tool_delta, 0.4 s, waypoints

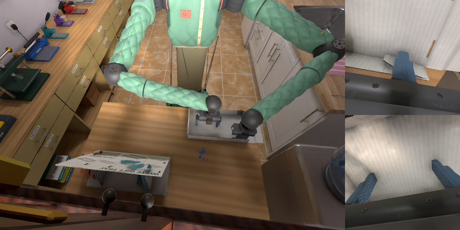R 163 854 457, 0 100 0, 99 0 -11, 109. L 327 848 365, 0 100 0, 99 0 -11, 0. Base. Camera 868, -4 85 53, 100 5 0

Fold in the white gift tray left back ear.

R501499511501500500501 L511507493500500500500 B500500500
